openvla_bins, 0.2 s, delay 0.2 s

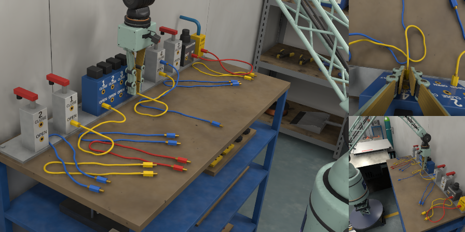R -145 -104 1732, -8 87 48, -52 37 -77, 15. Base. Camera 823, 9 -87 -48

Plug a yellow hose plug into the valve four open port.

128 128 128 128 128 128 37 128 128 128
